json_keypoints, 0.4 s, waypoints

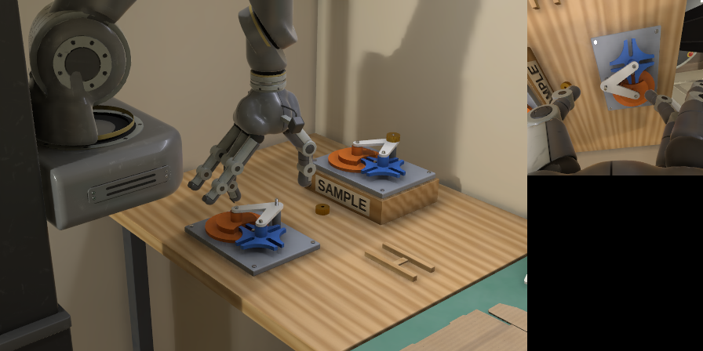R 425 74 104, 0 0 -100, -98 20 0, 114, tips 0 -73 176, 30 124 158, 0 64 178, -30 125 157. Base. Camera -360 -906 674, 57 72 -41, 78 -62 -1
{"arm": {"points": [425.2, 74.1, 223.7, 490.2, 60.4, 103.4, 359.2, 87.7, 104.0], "thumb": [0.0, -73.5, 176.3], "index": [30.3, 123.6, 158.1], "middle": [0.0, 63.7, 177.9], "ring": [-30.3, 124.8, 156.8]}, "base": [0.0, 0.0, 0.000]}

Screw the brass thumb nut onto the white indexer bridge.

{"arm": {"points": [434.6, 73.2, 224.5, 481.8, 54.0, 104.2, 386.4, 92.7, 104.7], "thumb": [0.0, -60.5, 175.7], "index": [30.3, 124.3, 157.6], "middle": [0.0, 43.6, 177.8], "ring": [-30.3, 125.0, 157.2]}}
